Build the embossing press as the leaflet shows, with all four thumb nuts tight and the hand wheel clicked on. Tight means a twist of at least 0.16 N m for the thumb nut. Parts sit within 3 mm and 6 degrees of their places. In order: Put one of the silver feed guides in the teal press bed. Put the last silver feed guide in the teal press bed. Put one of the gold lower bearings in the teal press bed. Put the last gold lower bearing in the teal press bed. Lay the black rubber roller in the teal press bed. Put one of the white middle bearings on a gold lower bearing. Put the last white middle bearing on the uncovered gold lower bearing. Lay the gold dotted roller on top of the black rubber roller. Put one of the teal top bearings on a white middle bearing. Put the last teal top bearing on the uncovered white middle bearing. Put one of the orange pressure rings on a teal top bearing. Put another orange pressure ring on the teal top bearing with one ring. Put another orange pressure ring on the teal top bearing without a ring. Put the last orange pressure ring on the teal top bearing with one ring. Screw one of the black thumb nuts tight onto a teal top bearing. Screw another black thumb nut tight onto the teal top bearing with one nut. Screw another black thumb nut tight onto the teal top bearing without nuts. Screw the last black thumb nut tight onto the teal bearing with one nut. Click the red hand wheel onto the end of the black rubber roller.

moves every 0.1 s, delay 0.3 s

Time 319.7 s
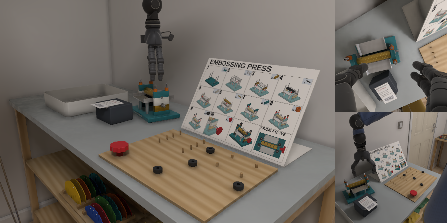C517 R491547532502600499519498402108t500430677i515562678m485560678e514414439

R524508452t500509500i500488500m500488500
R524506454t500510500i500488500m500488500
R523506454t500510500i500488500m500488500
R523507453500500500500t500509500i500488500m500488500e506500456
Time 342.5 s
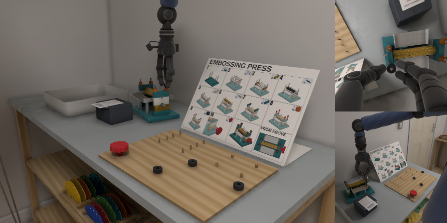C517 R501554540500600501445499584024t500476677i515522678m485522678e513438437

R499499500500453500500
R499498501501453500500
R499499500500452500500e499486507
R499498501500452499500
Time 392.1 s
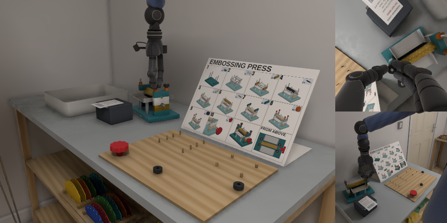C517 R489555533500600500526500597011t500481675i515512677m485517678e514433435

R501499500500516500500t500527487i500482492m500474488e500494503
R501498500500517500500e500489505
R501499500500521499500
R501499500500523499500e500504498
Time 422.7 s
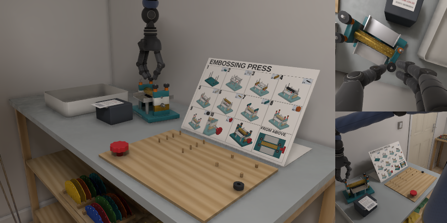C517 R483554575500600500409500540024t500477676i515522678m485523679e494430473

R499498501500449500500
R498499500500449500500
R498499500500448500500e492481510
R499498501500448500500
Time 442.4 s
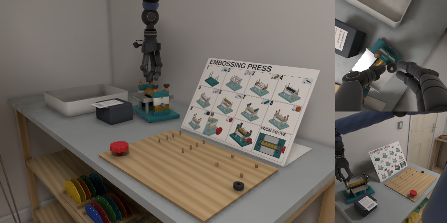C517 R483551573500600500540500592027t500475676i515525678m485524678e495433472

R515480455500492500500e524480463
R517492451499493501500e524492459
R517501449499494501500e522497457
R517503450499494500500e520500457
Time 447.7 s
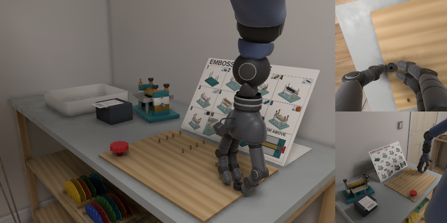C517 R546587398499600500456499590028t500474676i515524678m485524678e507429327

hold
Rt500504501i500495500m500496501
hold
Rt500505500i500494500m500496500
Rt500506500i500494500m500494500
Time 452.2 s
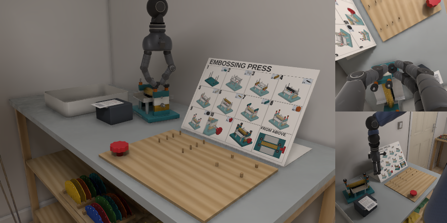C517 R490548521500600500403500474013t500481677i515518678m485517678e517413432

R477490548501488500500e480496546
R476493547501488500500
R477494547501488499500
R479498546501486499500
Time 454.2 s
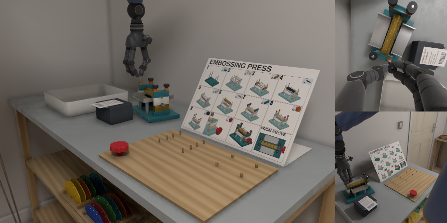C517 R469549568500600501432501427013t500481677i515518678m485517678e495414475

R502500501498500499500
R503501501498500498500
R503501502498500498500
R502501502498500499500
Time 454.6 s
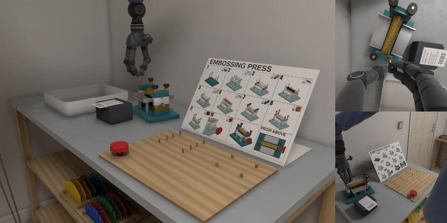C517 R470549568501600499432500427013t500481677i515518678m485517678e494413476

R502502501499500499500
R501504500
R499505499
R498504499
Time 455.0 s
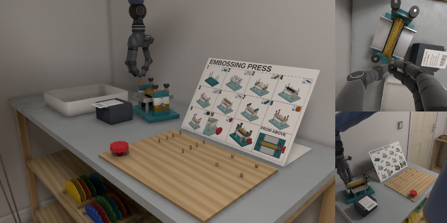C517 R471550569503600497432500427013t500481677i515518678m485517678e492414478

R498504500
R499504500
R499505500
R498504500
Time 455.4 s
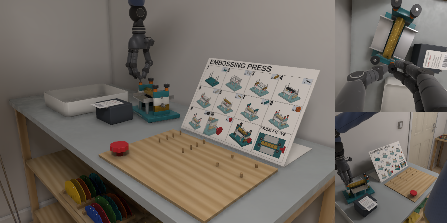C517 R471553569503600497432500427013t500481677i515518678m485517678e492416479

R498502500
hold
hold
hold
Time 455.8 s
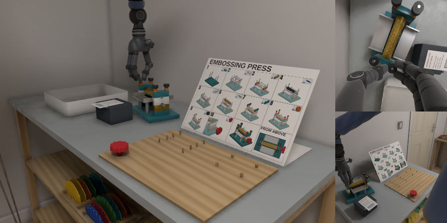C517 R471555569503600497432500427013t500481677i515518678m485517678e491417479

hold
R499500500
R499501500
R499499500
R498497500
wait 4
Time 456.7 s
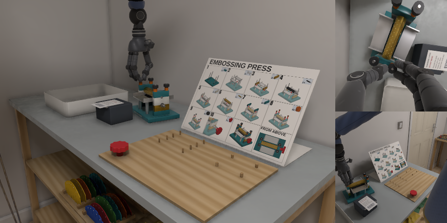C517 R471555569503600497432500427013t500481677i515518678m485517678e491417479

R499497499502522501500
R499497498503544501500t500510497i500491497m500495499
R499497498503550501500t500511496m500494499
R498498499501550500500m500494498e504522491
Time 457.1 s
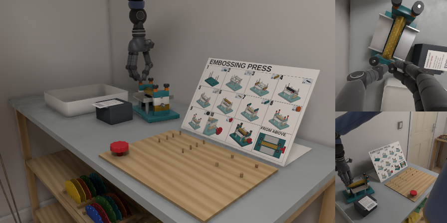C517 R471555569502600498422500437013t500481677i515517678m485517678e493419477

R498498499500550500500
R497498500500549500500
R497498500500548500500e498519496
R497498500500548500500
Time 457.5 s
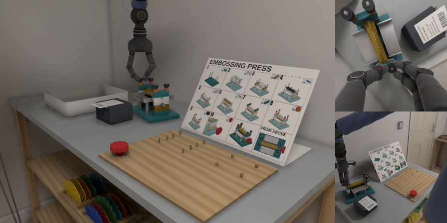C517 R472554568500600500402500519013t500481677i515517678m485516678e496429471

R497498500500548500500
R497498500500548500500
R497498500500549500500e497516498
R497498501500549500500
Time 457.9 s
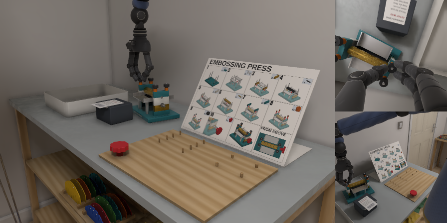C517 R472554568500600500433500575013t500481677i515516678m485516678e496437468

R497498501500548500500
R497498501500548500500
R497498502500548499500e496514499
R497498502500548499500
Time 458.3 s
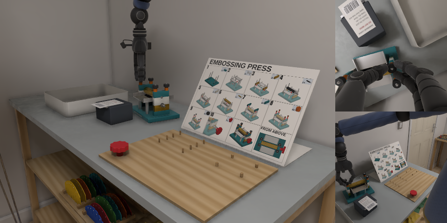C517 R471555568500600500503500600013t500481677i515516678m485516678e495444466

R497498502500548500500
R498498502501535500500
R498498501501515500500
hold
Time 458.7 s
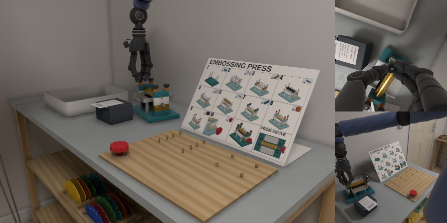C517 R471555568500600500570500572013t500481677i515516678m485516678e494451465

hold
R498497501t500508497i500495498m500496499e500492505
R498496501500496499500t500502499i500498499m500499499e502483506
R499495501500480500500t500499500i500501500m500501500e503478507
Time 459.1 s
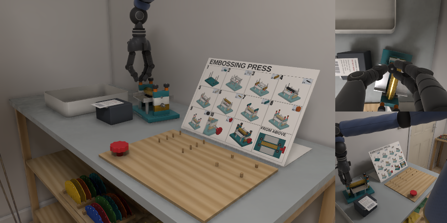C517 R471555568500600501579499561012t500481677i515516678m485516678e494453464

R499494501500463500500t500498500i500502500m500502500e503479506
R499494500500455500500t500497500i500503500m500503500
R500497500500453500500t500496500i500505500m500505500
R500499500500452500500t500497499
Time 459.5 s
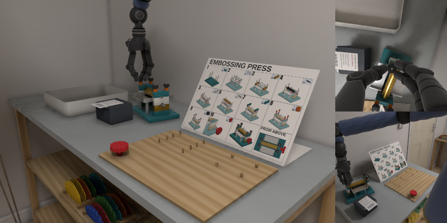C517 R471554568500600501558499582016t500479678i515517678m485518678e495444466

R500498500500451500500e500483507
R499499500500451500500m500501500
R499498500500451500500
R499499500500451500500
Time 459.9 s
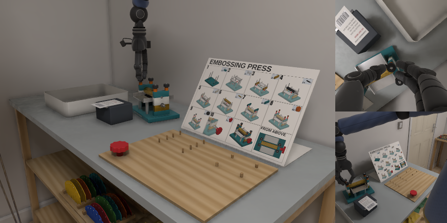C517 R471553568500600501478499598024t500475677i515522678m485522678e496437467

R500498501500451500500e497481510
R499499500500451500500t500501500
R499498501500451499500
R499498501500451499500e495481511
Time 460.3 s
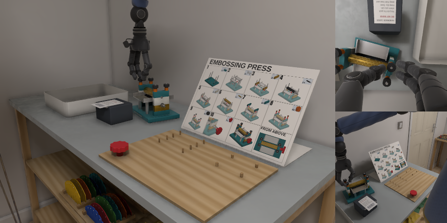C517 R471553568500600500417500555025t500475676i515522678m485523678e496429470

R499498501500451500500
R498498500500454500500
R499498500500458500500e496491507
R499498501500458500500
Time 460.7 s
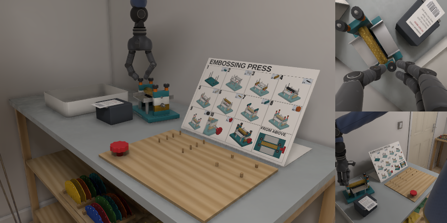C517 R472553569501600500400501492024t500476676i515522678m485523678e495420474

R498499501500455500500
R498499501500451500500
R498498501500449500500
R498498500500448499500e489477514
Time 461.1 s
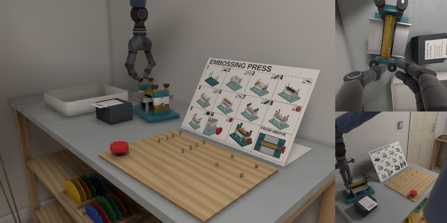C517 R471553569501600500435500424024t500476676i515522678m485523678e493414477

R498498500500448499500
R497498500500449500500
R498498500500448500500
R498498499500447500500e484478515
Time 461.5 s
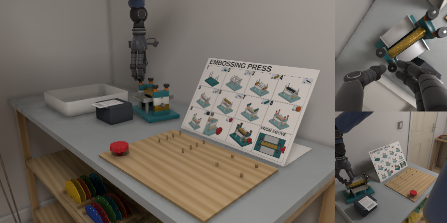C517 R471553569501600500509500400024t500476676i515522678m485523678e489403482

R498499499500446500500
R498498500500446500500
R499498500500448500500
R499498499500452500500
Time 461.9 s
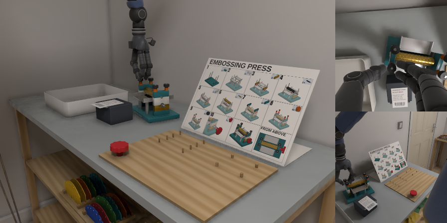C517 R471553569501600501573500431024t500476676i515522678m485523678e482392488

R498499498499455500500
R499498499500470500500
R498498500500489500500
hold
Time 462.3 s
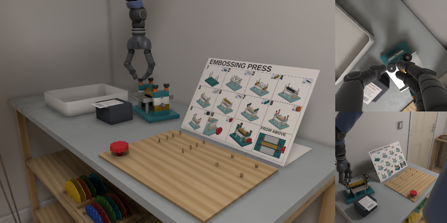C517 R470553568501600501600499506024t500476676i515522678m485523678e474384494

hold
R499502500t500502500i500497500m500498500e506511498
R499505501500501500500t500505500i500495500m500495500e508516497
R499504500500506500500i500495500
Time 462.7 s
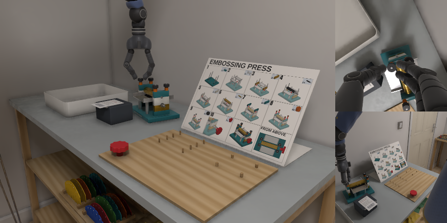C517 R471553568501600501599499510024t500476676i515522678m485523678e473382494

R498501500500514500500t500499500i500494500m500495500
R499499500500531500500t500499500i500494500m500495500
R499500500500547500500i500494500m500500499
R499500501500553500500t500503499i500499499m500498499
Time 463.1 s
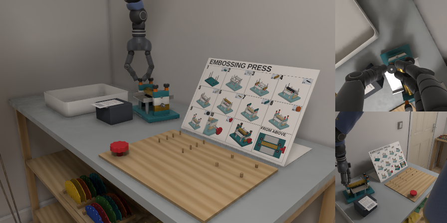C517 R471555568501600501600500493016t500478677i515516678m485518678e477387493

R499500501500553500500t500507498i500498498m500496498
R498500500500553499500t500511496i500496497m500492497
R498499500500554499500i500495498m500491497e511526490
R498499501500553500500
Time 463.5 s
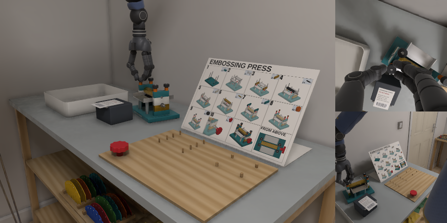C517 R471555569500600501572500430015t500479676i515514678m485519678e485397486

R498499500500553500500i500494498
R498499500500552500500m500491497
R498499500500551500500
R498499501500551500500e504524493
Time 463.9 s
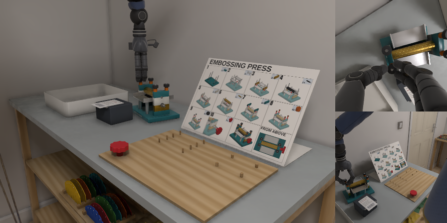C517 R471555569501600500497500400014t500480676i515514677m485518678e491408480

R498499501500551500500
R497499501500551500500
R497499501500550500500
R498500501500550500500e501522495
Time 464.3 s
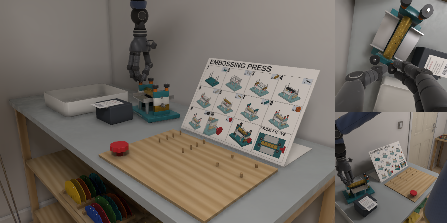C517 R472555568500600500427500432013t500480676i515514678m485518678e494418475

R498499501500550499500
R497499502500549499500
R498499502500548500500
R498499502500548500500e499519495
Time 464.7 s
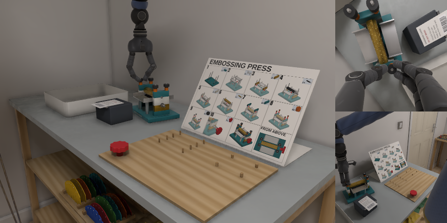C517 R472555568500600500401500513013t500480676i515514677m485518678e496428471

R498500501500549500500
R498499502501548499500
R498499502500548499500e497517497
R498499502500549500500
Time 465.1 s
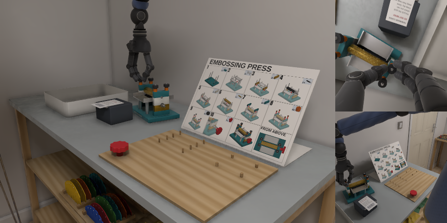C517 R471555568499600500429500571013t500480676i515514677m485518678e496436468

R498500501500549500500
R499499501500548499500e497515497
R499499501500548499500
R499499501500549500500
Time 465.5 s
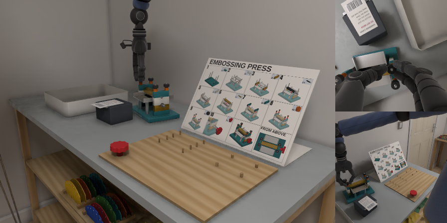C517 R471555568500600500506500600013t500480676i515513677m485518678e495444466

R499499501501549500500e496513498
R499499501500541499500
R499500500500521499500
hold
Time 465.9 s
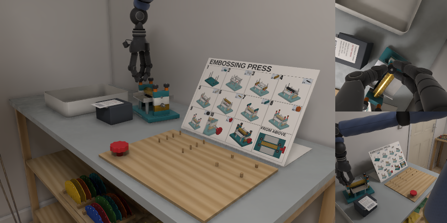C517 R471555568500600501571500570013t500480676i515513677m485517678e494450464

hold
R499498500t500508498i500496499m500493498e500495503
R499497500500497500500t500503499i500498499m500497499e502487504
R499495500500481500500t500499500i500501500m500501500e504480505
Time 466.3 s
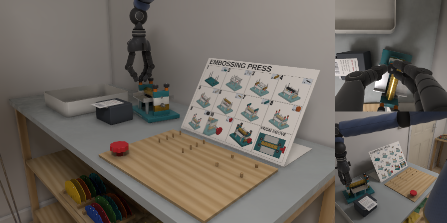C517 R471555568500600501579499561013t500480676i515513677m485517678e494452464

R500494499500464499500t500498500i500502500m500502500e503479506
R500494500500456500500t500497500i500502500m500503500e502482505
R499496500500453500500m500503500e501484505
R498498500500452500500t500500499e500485506
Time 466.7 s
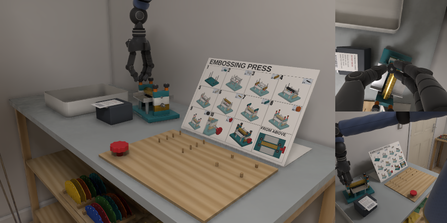C517 R471554568501600501559499581016t500478676i515516678m485518678e495444466

R499498501500452500500t500501500
R499499501500451500500i500502499m500501500
R499499501500451500500t500499500i500505500m500501500e499483508
R499498500500451500500t500499500m500501500
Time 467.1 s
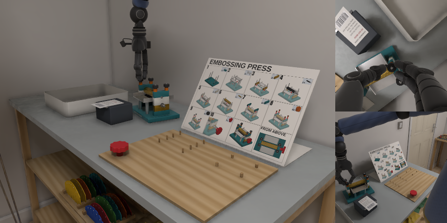C517 R471553568500600501480500598019t500477676i515517678m485521678e496437467

R500498501500451500500
R500498500500451500500
R499498501500451500500i500501500e496480510
R499499501500451500500
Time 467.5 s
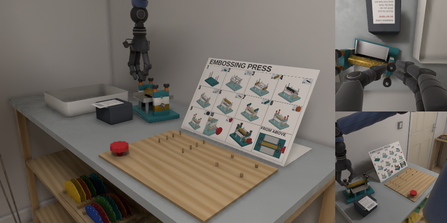C517 R471553568500600500424500564023t500477676i515521678m485522678e496429470

R499498501500451499500
R498498500500453499500
R498498500500457500500e496490507
R499499501500459500500
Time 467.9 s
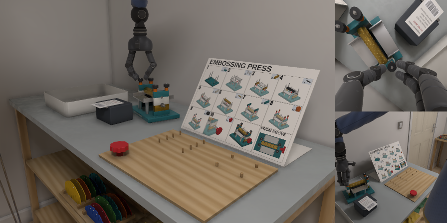C517 R472554568500600500400500494023t500477676i515522678m485522678e495420474

R499499501500455500500
R497499501500451500500
R497498501500449500500e490478513
R498498500500449500500
